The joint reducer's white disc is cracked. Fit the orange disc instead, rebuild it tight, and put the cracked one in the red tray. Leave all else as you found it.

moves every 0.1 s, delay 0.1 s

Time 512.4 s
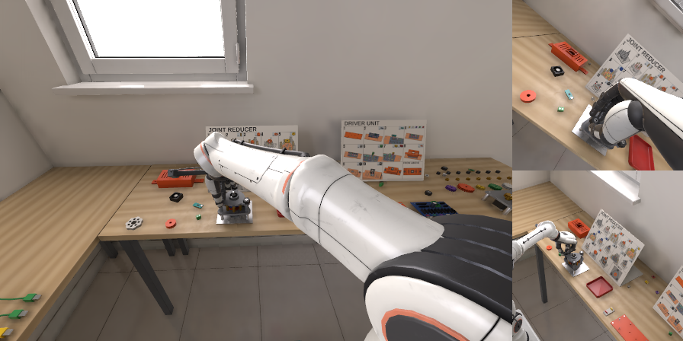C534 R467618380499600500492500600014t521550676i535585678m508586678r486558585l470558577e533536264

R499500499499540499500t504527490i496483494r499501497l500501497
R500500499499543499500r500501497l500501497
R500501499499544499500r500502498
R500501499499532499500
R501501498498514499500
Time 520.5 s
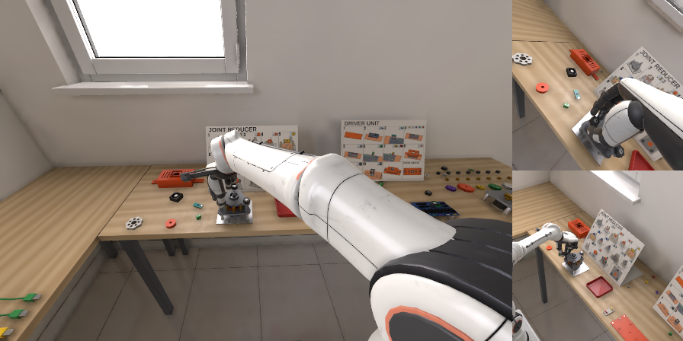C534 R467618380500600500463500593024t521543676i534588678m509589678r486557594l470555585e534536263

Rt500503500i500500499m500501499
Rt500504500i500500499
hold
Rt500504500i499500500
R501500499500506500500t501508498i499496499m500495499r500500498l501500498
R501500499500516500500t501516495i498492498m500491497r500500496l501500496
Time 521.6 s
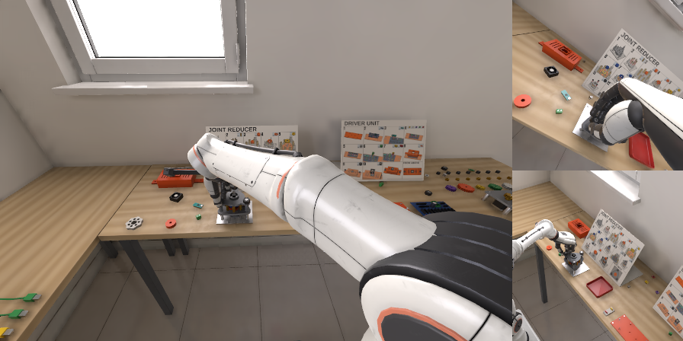C534 R467618380499600500503500600014t521551676i534586678m508587677r486557588l470556579e532536265

R500501500499543499500r500501496l500501497
R500501500499545499500
R501501499499532499500m500488495r499501497l500501497
R501501499498513499500
Rr499502498l500501498
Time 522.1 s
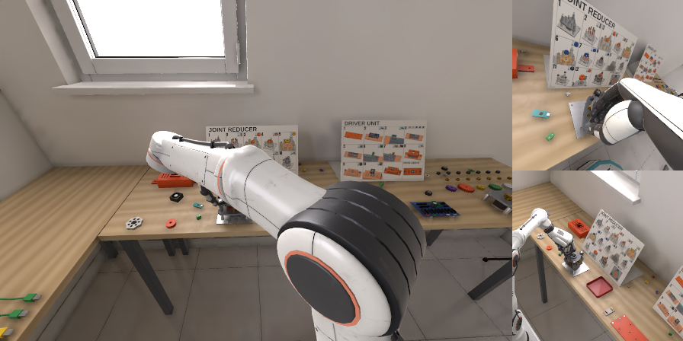C534 R467618380499600502570499571013t521551676i534585677m508587677r486558582l470558575e519539278

hold
R502501498
Rr500502498l500501499
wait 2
Rt502517494i498491497m500492497
Rt500504499i499498499m500498499r500499500
Rt500499500i500501500m500501500
Rt500499500i500501500m500501500
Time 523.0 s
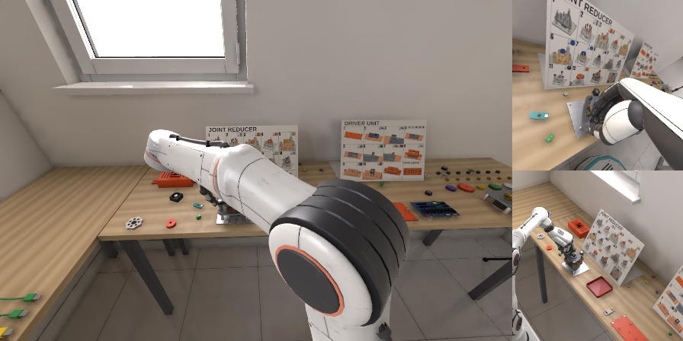C534 R467617380500600501572500570015t521550676i534586677m509588677r486560579l469560572e517540279

Rt500498500i500502500m500502500
Rt500498500i500502500m500502500
Rt500492500i499507500m500507500r500499502l501498503
Rt500492500i499509500m500509500r500499505l500498504
Rt500493500i499509501m500509501r500499505l501497508
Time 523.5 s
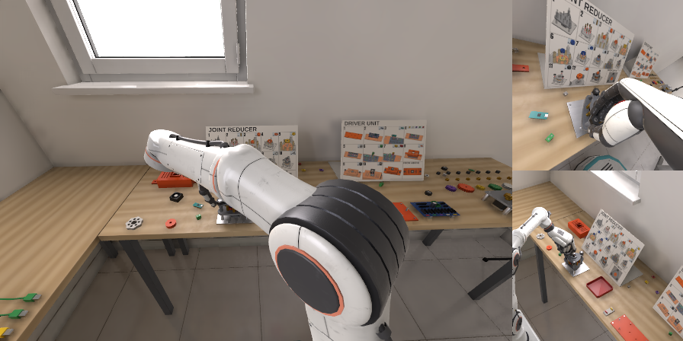C534 R467618380500600501572500570025t521544676i534590677m509591676r486559581l469558573e517540279

Ri499507501m500509502r500498509l501499505
R502501500499494500500m500509502
R503501501499476500500i500503501m500509503r500499506l500500502
R503501501500460500500m501509503l500500502
R503501500500456501500i501498500m501510503r500500503l500500502
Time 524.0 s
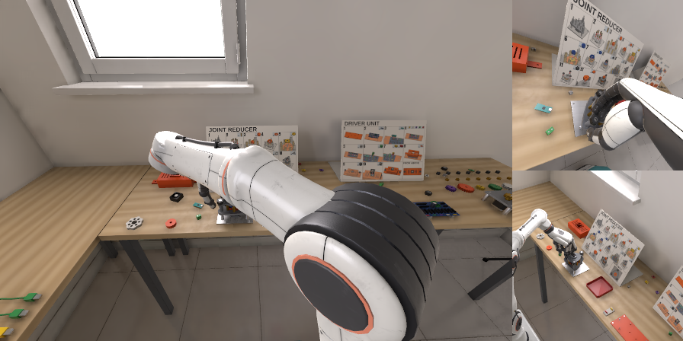C534 R467617380501600500553499585036t521539676i533599678m508594676r486557591l469556580e521538276

R503501499500456502500i500496500m501509503l501500502
R503500499500461502500i500496500l501500502
R503500500501468502500i500497500
R502500500501473502500l500499502
R502500500501475502500m500503502
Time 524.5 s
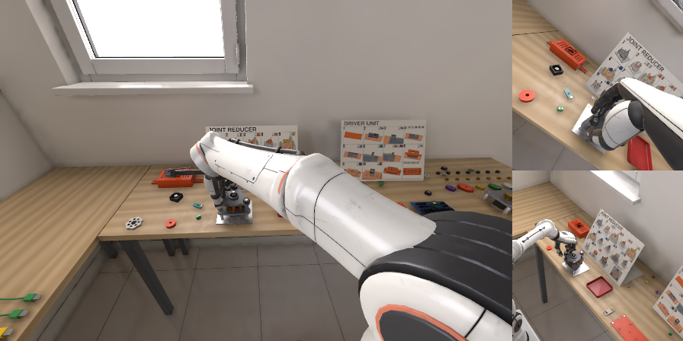C534 R467618380501600500484501599037t521539676i534594678m509600678r486557594l470556583e533536265

R502500501501481501500m500501502
R502500501500491501500
Rm500498500
Rm500494498
Rm500493498
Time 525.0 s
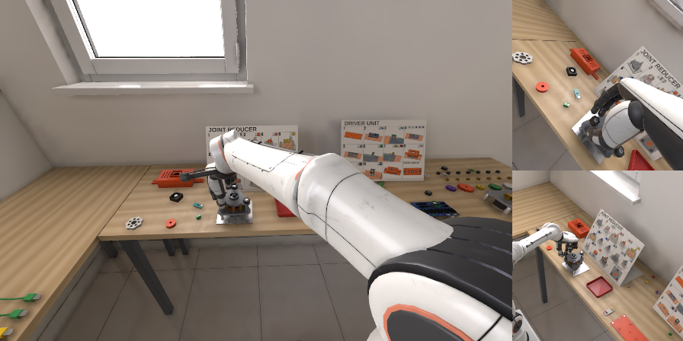C534 R467618380501600500463501593037t521539676i534594678m509600680r486557594l469555585e534536263

Rt500503501i500494500m500492499
Rm500493499
Rt500503500i500494500m499493499
Rt500505500i500494500m499492499
Rt500505500i500494500m499492499
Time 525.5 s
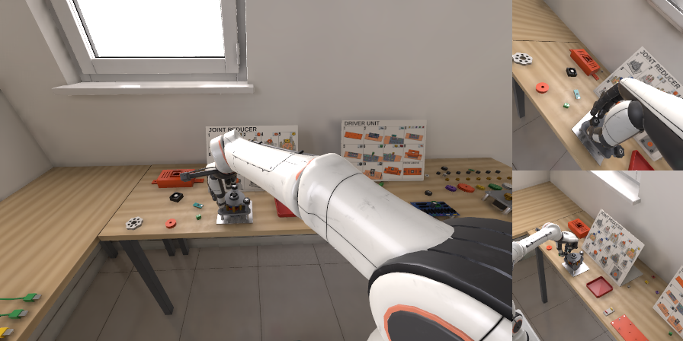C534 R467618380500600500463500593027t521542677i534588678m509594679r486557594l469555585e534536263

Ri500494499m500491498
Rt500505500i500499499m500490498
Rt500505500
R502500498500506500500t500500499m499490498
R502500498500516500500m499489497
